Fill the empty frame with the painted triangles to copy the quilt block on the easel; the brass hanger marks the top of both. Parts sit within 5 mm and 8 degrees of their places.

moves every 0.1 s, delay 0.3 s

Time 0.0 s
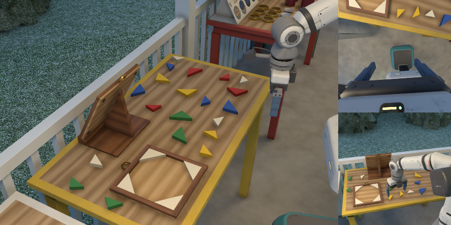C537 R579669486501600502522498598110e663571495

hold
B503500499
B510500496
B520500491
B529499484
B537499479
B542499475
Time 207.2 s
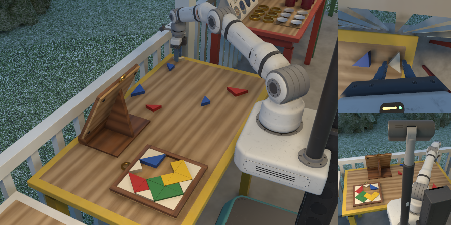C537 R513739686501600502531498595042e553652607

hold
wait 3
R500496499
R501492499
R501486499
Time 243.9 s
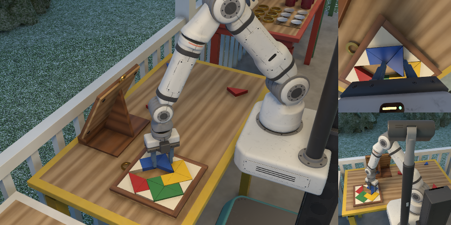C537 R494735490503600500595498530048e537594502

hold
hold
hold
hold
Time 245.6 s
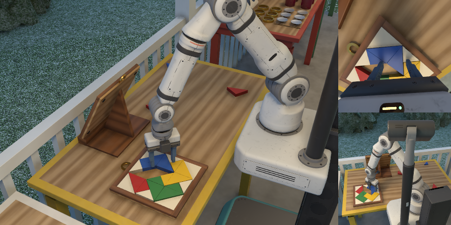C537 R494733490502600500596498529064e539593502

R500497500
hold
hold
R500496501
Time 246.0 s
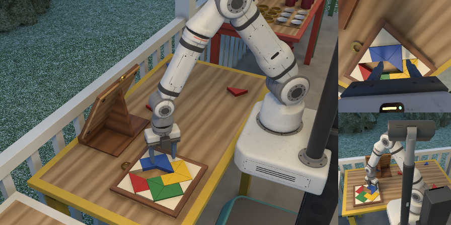C537 R495730490502600500596498529064e541591503

R500492502
R502489509500498500500
R504489519500496500500
R507493532500494500500
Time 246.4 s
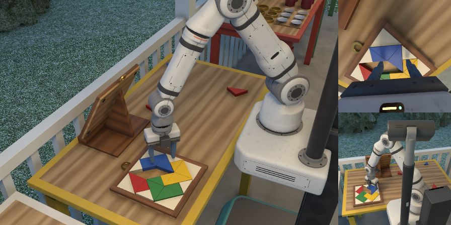C537 R494728490502600500596498529064e542590504

R509497542500492500500
R512500546500491500500
R514502545500491500500
R517503544500491500500
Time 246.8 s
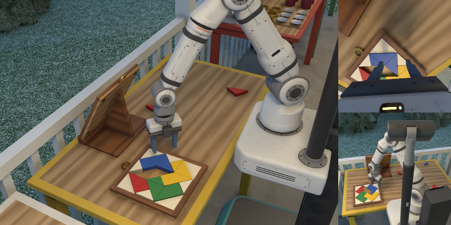C537 R497725503502600500593498537064e546587511

R519502543501490499500
R519500542501490500500
R519499541501491500500
R521499541500491500500
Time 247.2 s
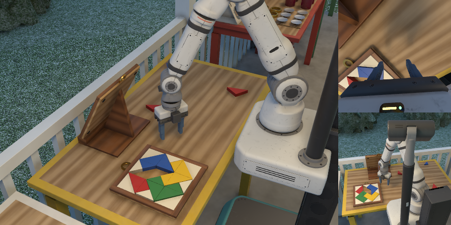C537 R504726522502600500587498550064e548585521

R522499542500491500500
R523498542501491500500
R523498541501491500500
R523498539501491499500
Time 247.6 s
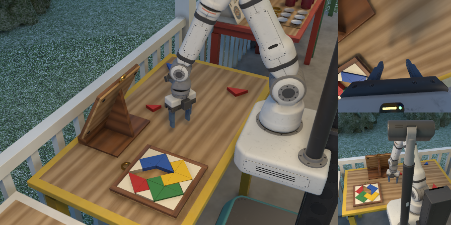C537 R513726541501600500579499562064e553583531

R524499539501491499500
R526499538501490500500
R528499537501490500500
R530499536501491500500
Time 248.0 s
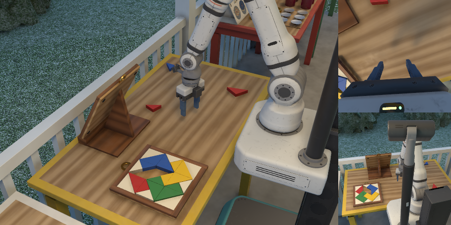C537 R524725558502600500569499572064e559582539

R531499535500491499500
R532500533500491499500
R533501532501491500500
R533501531501491500500
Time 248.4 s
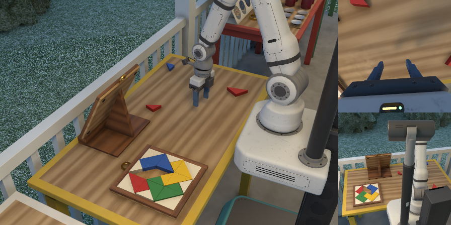C537 R535725572501600501560499580064e564581545

R533500531501491499500
R534500532501492499500
R536500532501492499500
R537499531500491499500
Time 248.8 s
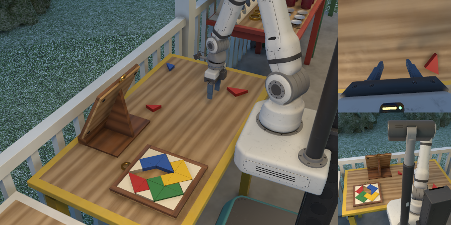C537 R551725587501600501547499588064e574581555

R536499530500491499500
R536502528501492500500
R534507525501493500500
R522516517500495499500
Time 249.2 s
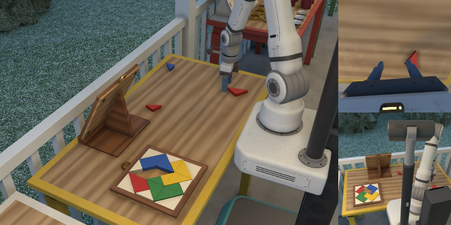C537 R566725600501600501535499594064e582582561

R509523509
R502520504
R501512501501500500500
R501505500
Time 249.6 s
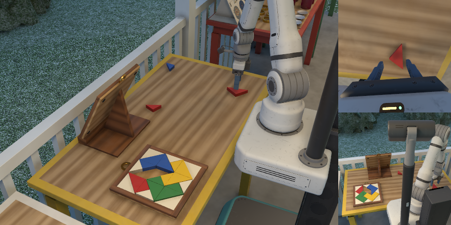C537 R576731607501600501528499596064e586586571

hold
hold
hold
R500502499500500500503
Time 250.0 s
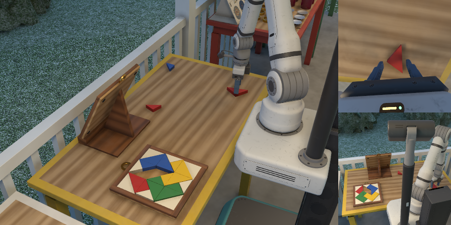C537 R577735608501600502528498596064e585588574

R499504499500500500495
R499507500
R500509500500500500490
R500509500
R500506500
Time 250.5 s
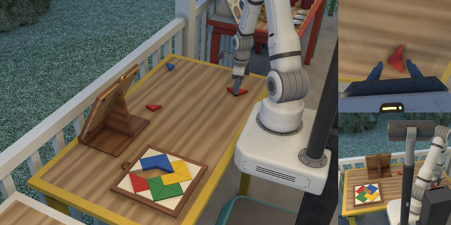C537 R577736607501600502528498596067e585589574

hold
R500501500
R500500500500500500487
hold
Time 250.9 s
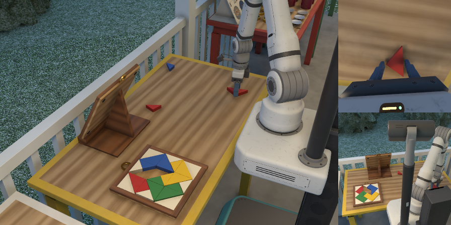C537 R576739607501600502528498596057e584591578

hold
hold
hold
hold
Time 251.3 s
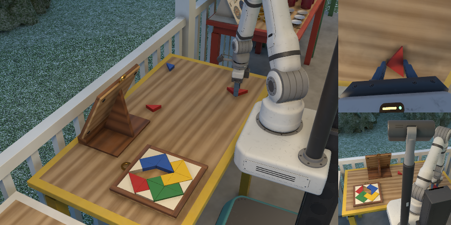C537 R576739607501600502528498596048e584591578

R501496500
R501492500
R500485500
R499478499
R494473496500499500500
R487473490500498500500
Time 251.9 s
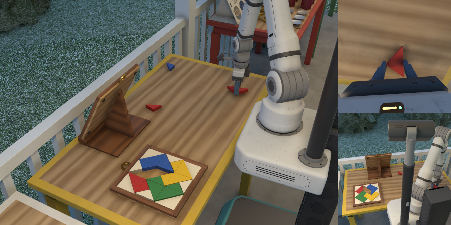C537 R577736607501600502528498596048e585589575

R476482482500497500500
R467493475500496500500
R463500472499496500500
R463501472499496500500
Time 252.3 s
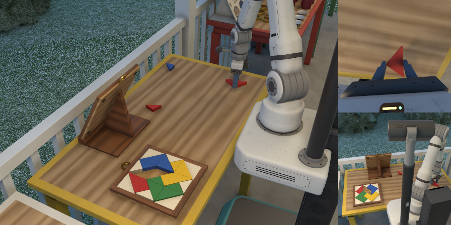C537 R571726603501600502525498597048e584583563

R464500471500495501500
R464499470500495501500
R464500469499496500500
R464501468499496500500
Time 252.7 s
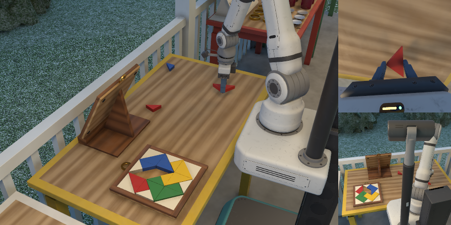C537 R555725591501600502519498598048e575581557

R465499469500495501500
R466498469500495501500
R467498468499496501500
R467500466499496500500
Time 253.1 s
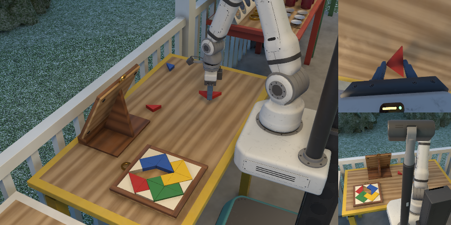C537 R539725578501600503512497599048e567581549

R468502465499495500500
R470503464499495501500
R470501465499496501500
R469499465500496501500
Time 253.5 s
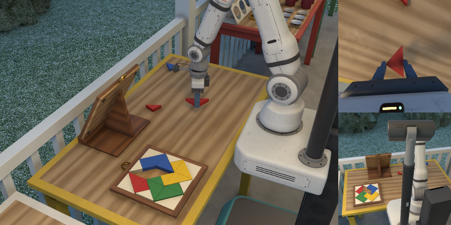C537 R525725564501600502505498600048e560582542

R471500464500495500500
R473501463499495500500
R475502462499495500500
R476501460499495501500
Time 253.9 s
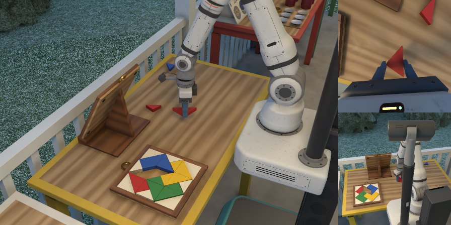C537 R514725550501600503499497600048e555583536

R476501459499495501500
R476501460500495500500
R476500461500496500500
R477499461499496500500
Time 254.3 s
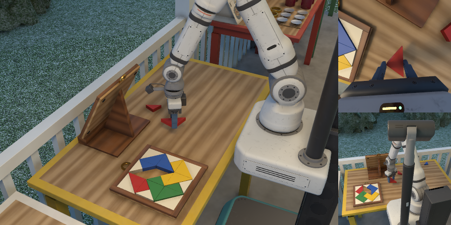C537 R502726531500600502491498600048e548585525

R478499459499495500500
R479500457499495500500
R480500456500495501500
R481500457500495501500
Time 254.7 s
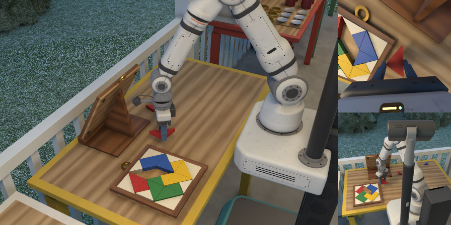C537 R491726514501600502484498599048e543589516

R484499458499495500500
R487499460499496500500
R488500461499496500500
R489503463500496500500
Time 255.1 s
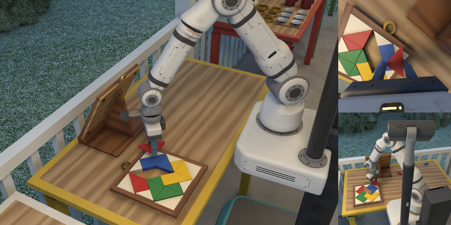C537 R483726495500600502477498597048e539592506

R492509473500497500500
R496513485
R498511494
R499508499
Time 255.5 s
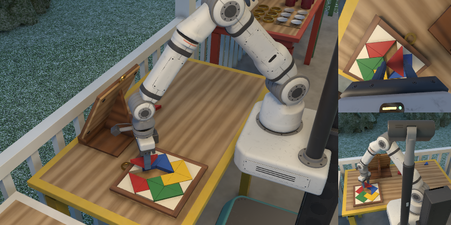C537 R478727480501600503471498596048e536597498

hold
R500501501
hold
hold
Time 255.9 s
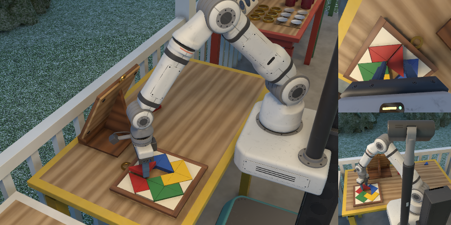C537 R478731479500600502471498596048e533599497

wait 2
R501501501500499500500
R501502501
R500502500
R500503500
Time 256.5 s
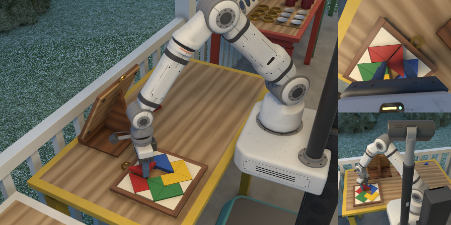C537 R478731479500600502471498596048e533599497

R500504500
R500504500
R499504500
R500504500
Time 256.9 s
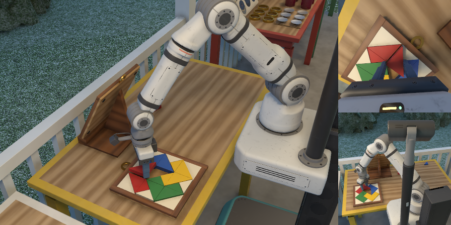C537 R478733479500600502470498596048e532600497

R500504501
R500503501
hold
hold
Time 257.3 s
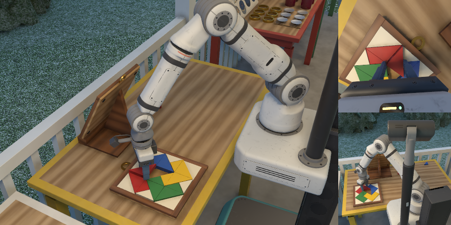C537 R478735479500600502470498596048e531601497

R500499500
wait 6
R500499500500500500516
hold
hold
hold
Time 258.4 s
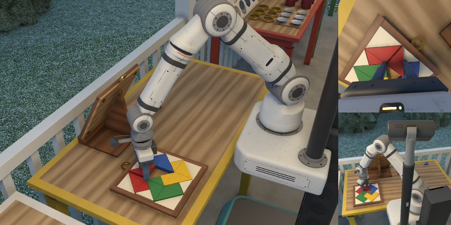C537 R478735479500600502470498596048e531601497

hold
hold
hold
hold
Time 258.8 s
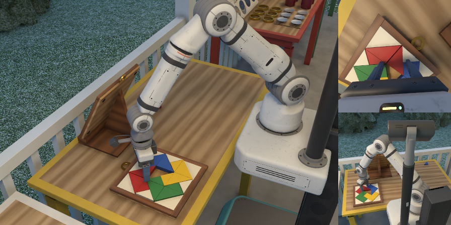C537 R477735479500600502470498596064e531601497

R500497500
R500494500
R501489500
R501487500
R501491500
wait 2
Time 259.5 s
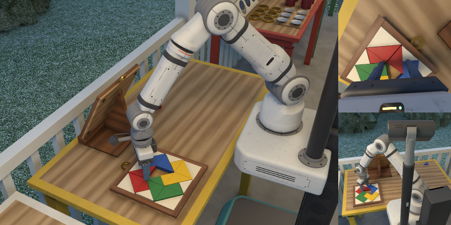C537 R478731479500600502470498596064e534599497

R500496500
R500491502
R502489510500498500500
R506490520500495500503
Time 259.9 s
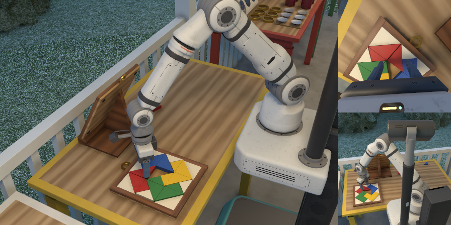C537 R478729479500600502470498596064e534598498

R509493532500492500500
R511497541500490500497
R512499544500489500500
R513500544500489500495
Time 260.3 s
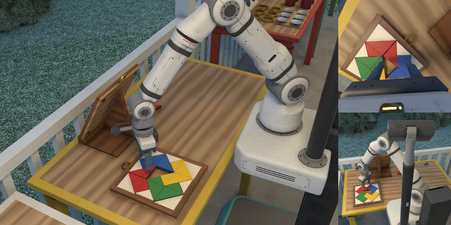C537 R480725488500600502464498593067e538594503

R511500544500489500500
R509500546501489500500
R508499546501488500500
R509498544501488500500
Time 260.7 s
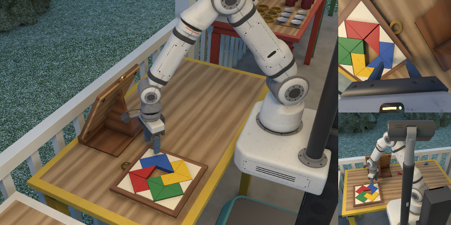C537 R485725504500600501451499587062e540591510

R509500544500489500503
R507502545500489500497
R506503547501489500500
R507503546501489500500
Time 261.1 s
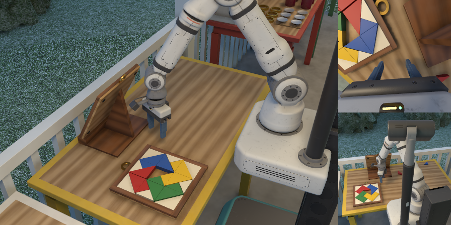C537 R489725526499600501435498576062e542589523

R508500546501489500500
R507498547501489500500
R507498547500489500500
R507499547500490500500
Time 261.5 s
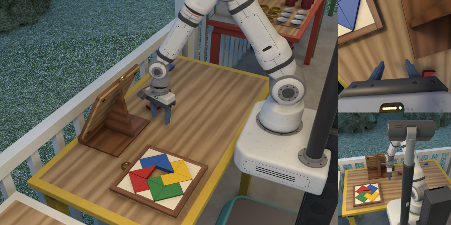C537 R492726546499600501423498564059e543589533

R508500547501490500500
R509501547501489500497
R508500548501489500507
R507498548501489500500
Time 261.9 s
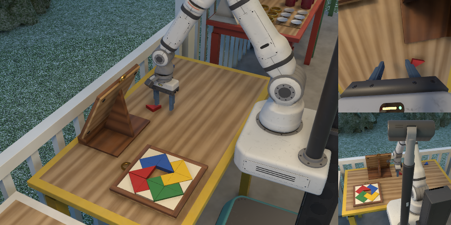C537 R495726564498600501415498552059e545590541

R505498547500489500500
R503498546500489500500
R503500547501489500500
R503502546501490500500
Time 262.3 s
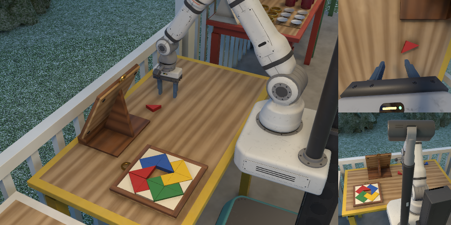C537 R498725587498600500406498535056e547593554

R503501546501490500503
R504501547501489500497
R504500548500489500500
R503500548500490500496
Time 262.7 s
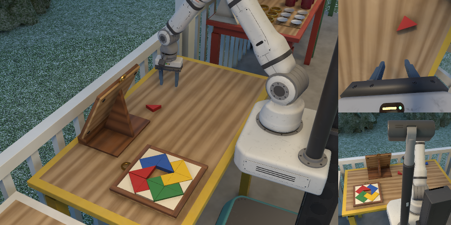C537 R500726607498600501402498520059e548598565

R503500547501490500500
R503500546501490500500
R502499547500490500500
R501499548500490500500
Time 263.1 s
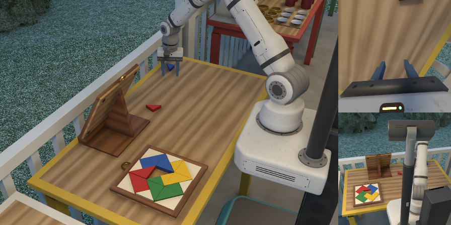C537 R501726628498600500400498504052e549605575

R501499548501490500503
R501500547501490500500
R501503546501490500500
R500508543500490500494
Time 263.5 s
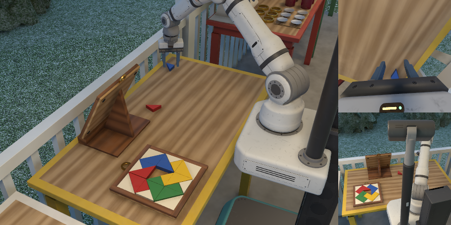C537 R502725648498600500401498488052e550615586

R500516529500493500500
R500522513
R500518503
R500511501
